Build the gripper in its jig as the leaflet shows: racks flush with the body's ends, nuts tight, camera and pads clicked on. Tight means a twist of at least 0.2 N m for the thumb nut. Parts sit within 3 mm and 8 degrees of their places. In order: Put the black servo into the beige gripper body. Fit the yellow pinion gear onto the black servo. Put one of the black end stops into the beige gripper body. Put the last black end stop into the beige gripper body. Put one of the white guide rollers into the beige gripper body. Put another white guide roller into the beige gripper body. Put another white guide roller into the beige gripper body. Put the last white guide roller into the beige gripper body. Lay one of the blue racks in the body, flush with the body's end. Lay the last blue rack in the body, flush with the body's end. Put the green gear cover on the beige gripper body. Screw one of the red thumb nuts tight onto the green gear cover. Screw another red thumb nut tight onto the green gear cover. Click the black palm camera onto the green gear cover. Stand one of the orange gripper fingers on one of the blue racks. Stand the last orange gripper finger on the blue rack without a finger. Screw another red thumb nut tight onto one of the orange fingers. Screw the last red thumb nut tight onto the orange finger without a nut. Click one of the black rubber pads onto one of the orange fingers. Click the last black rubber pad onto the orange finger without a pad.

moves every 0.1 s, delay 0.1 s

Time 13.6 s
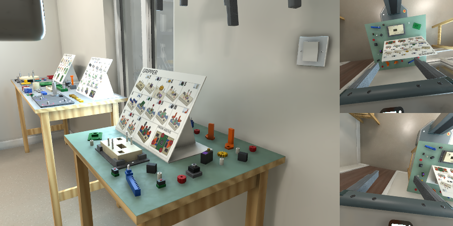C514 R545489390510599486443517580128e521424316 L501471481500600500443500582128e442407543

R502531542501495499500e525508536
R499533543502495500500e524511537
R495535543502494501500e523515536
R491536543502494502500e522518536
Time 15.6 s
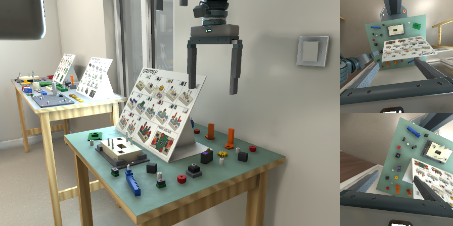C514 R529532437500600500427500568128e540450354 L501471481500600500443500582128e443407543

hold
hold
R497498501
hold
R497498500
R498498500
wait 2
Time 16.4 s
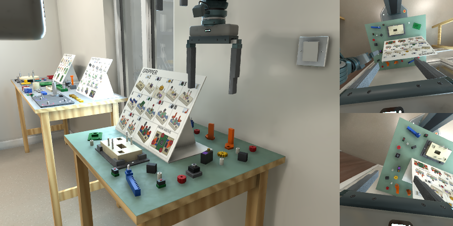C514 R529532437500600500427500568128e540450354 L501471481500600500443500582128e443407543

L497500500
R499502501 L495502500
R500507501500500499460 L491507500500500500460
R501515502500500499460 L483517501500500500460
R502522503500500499460 L475528502500500499460
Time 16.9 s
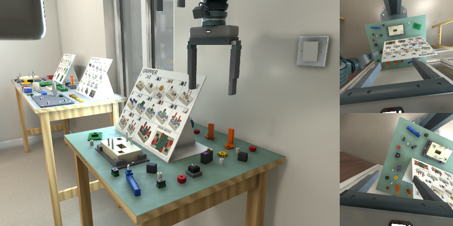C514 R530534437500600500427500568092e540451355 L499474481500600500443500583087e442408544

R503532504500500500460 L466539502500499499460
R505540505500500500460 L460546501499499500460
R506549506500500500482 L456550502499499500481
R508554506 L455552501e489526519
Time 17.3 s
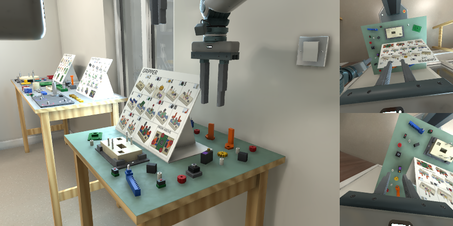C514 R531547439500600500427500568036e540458357 L487488482501600500443500582028e438415551

R508553506501500499500e499526514 L454552501
R507548505e498525512 L454552501500499501500
R505539504e498520511 L454552501
R503532503 L454552501
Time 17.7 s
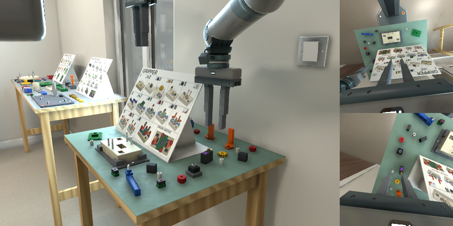C514 R534563441500600500427500568036e540467361 L473506482500600500442500581028e435424557

R502525502 L454552501
R501519502 L454552502
R500512501 L455552502500499500500
L455552502
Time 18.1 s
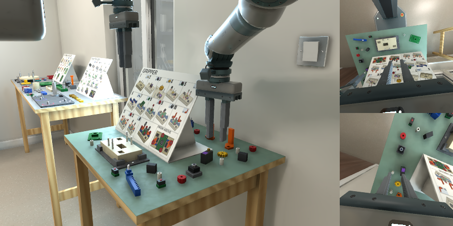C514 R535571441500600500427500568036e539470363 L458524483500600500442500581028e433436561

R499503500 L457553501
L460555502e489548509
L463557502500499500500
L465558503
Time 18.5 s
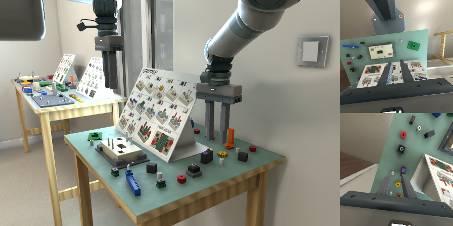C514 R535572441500600500427500568036e539471363 L445542483500600500441500581028e430453563

L464558503
L463557503
L460555502500499500500
L457552502e470548504
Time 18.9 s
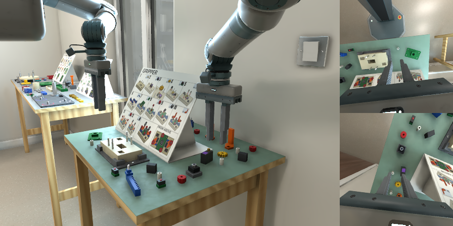C514 R535572441500600500427500568036e539471363 L434562484500600500440500580028e423472565

L456545501e469542504
L457536500e464541503
L462526498e461539503
L468518498e465532502
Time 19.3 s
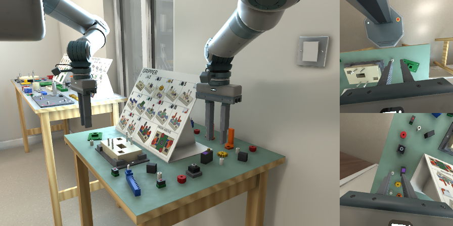C514 R535572441500600500427500568036e539471363 L420575485500600500440500580028e411486566

L477513498e473523501
R499499500 L485510499e479517501
L492508498e483513500
L496506499e486510500
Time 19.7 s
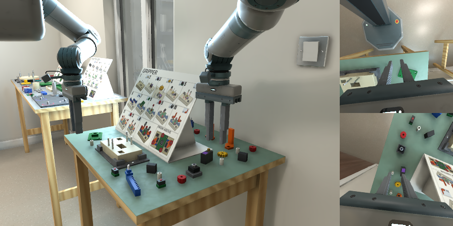C514 R535572442500600500427500568036e539471363 L414579484500600500440500580028e403494566

Le491506500
hold
hold
hold
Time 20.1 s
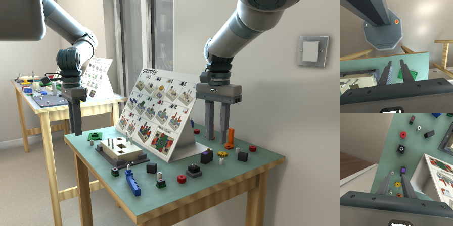C514 R535572442500600500427500568036e539471363 L414580484500600500440500580028e401496566

hold
hold
hold
R500499499 L499499499
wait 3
R497501500
R495503500501499501500
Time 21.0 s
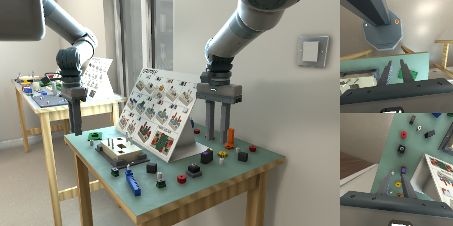C514 R536572441500600500427500568036e539471363 L414580484500600500440500580028e401496565

R492506503504498505500
R489508505507498508500
R488510507509499511500
R487512508509499511500
